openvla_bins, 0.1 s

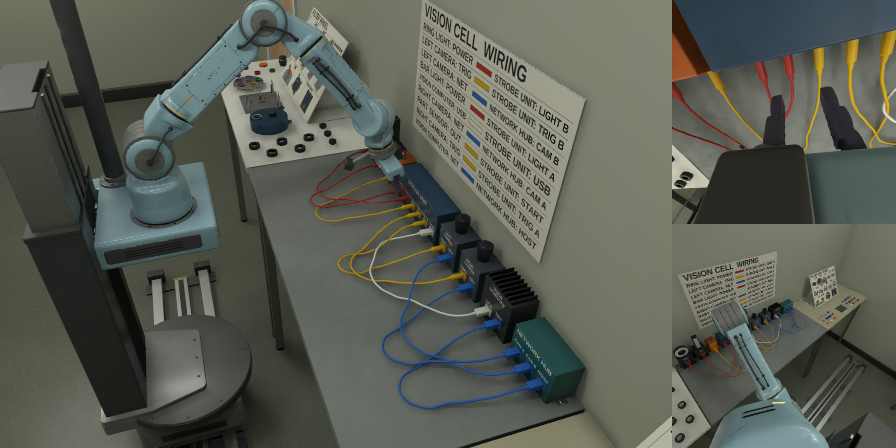R 143 -115 1421, 29 71 64, 29 57 -77, 36. Base. Camera 863, -1 -80 -61

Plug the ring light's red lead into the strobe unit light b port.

118 122 121 128 128 128 151 128 128 128
